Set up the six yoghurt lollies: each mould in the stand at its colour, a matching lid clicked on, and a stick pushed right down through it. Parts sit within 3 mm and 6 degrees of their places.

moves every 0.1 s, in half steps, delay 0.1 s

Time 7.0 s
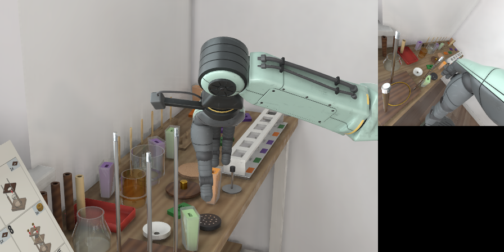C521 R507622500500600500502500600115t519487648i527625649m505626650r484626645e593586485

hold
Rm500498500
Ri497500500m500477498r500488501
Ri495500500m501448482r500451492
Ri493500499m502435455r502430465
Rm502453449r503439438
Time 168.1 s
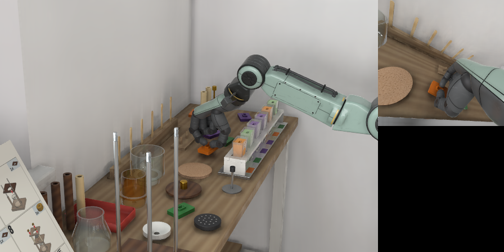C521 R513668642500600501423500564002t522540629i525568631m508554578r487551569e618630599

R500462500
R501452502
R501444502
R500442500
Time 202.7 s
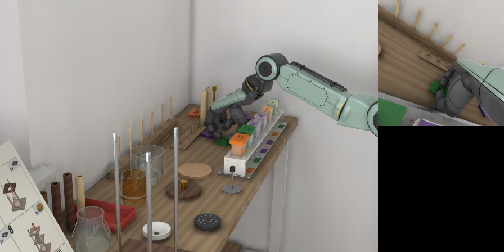C521 R525672665499600501414499552008t522537629i524575631m508552590r487549579e621630602

hold
hold
hold
R500502500
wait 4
Rt500502500i501497500
Rt500504500i501495500
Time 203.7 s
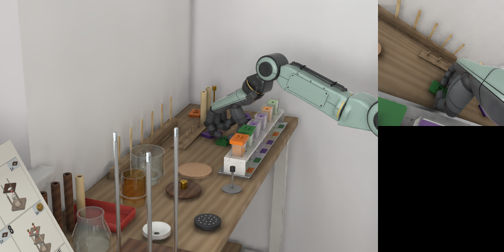C521 R526672665499600501414499552007t522537629i524575631m508552590r487549579e621630602

Rt500504500
Rt500499500i500495500
R500502500i500495501
hold
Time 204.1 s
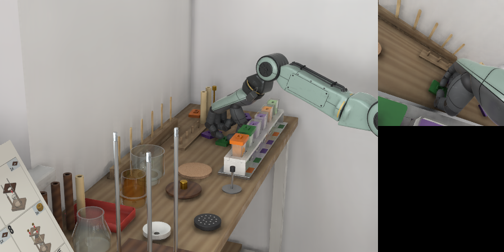C521 R526672665499600501414499552002t522539629i524569630m508552590r487549579e622630602

Rt500501500i500501500
Rt500504499i500500499m500500499
Rt500505498i500498498m500499496r500500496
hold
Rt501504499m500500496
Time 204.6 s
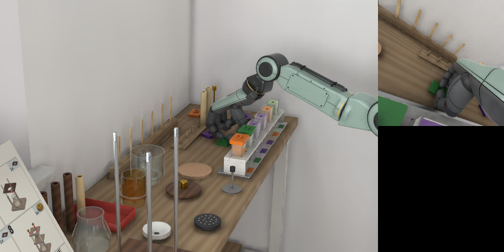C521 R526673665499600500414499552001t522539628i525568630m508552586r487549576e622630602

Rm500500496r500500497
R500502500m500500496r500500497
Rm500500496r500500497
Rm500500496r500501497
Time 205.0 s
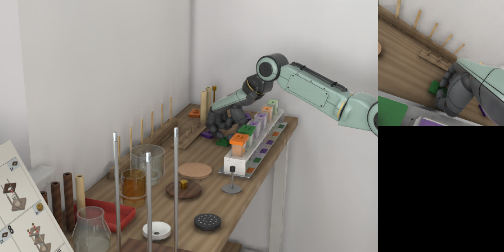C521 R526673665499600501414499552001t522539629i525568630m508552582r487549573e622630602

hold
Rm500501498r500501498
hold
Rm500501499r499501499
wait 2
R500498500
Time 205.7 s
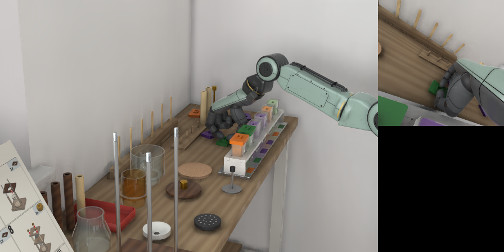C521 R526673665499600501414499551002t522540629i525568630m508553578r486550570e622630602

R500494500
R500490500
R500486500
R500480500
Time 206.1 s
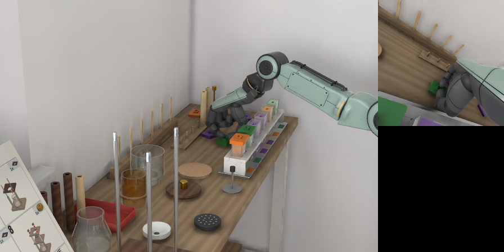C521 R526671665499600500414499552002t523540629i525568630m508553578r486551570e621630602

R500474500
R498466501
R498458501
R499448502
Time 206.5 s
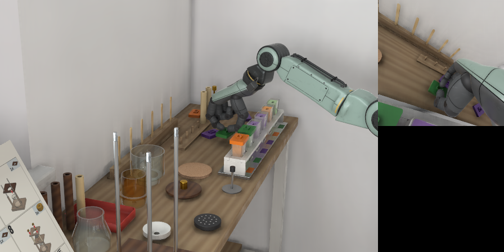C521 R526663665499600501414499552002t523540629i525568630m508553578r486551570e620630603

R497440503
R496438501
R498442501
R503450503
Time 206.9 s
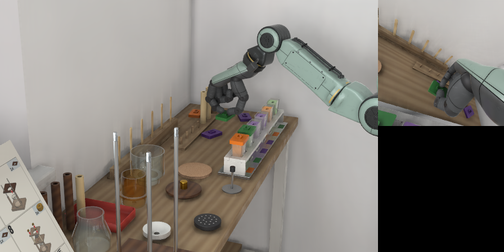C521 R525650665499600501414499552002t523540629i525568630m508553578r486551570e616629607

R509460508
R514468513499498498500
R519474515
R525482520498496501500
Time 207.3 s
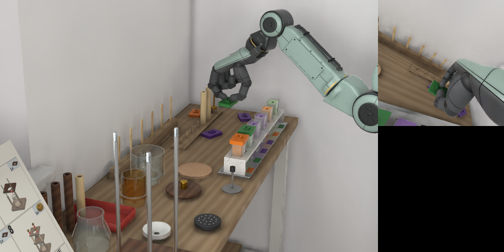C521 R527643667499600501414499551002t523540629i525568630m508553578r486551570e614628609

R531488527498494501500
R540494532
R546498537500496500500
R549498540498494501500
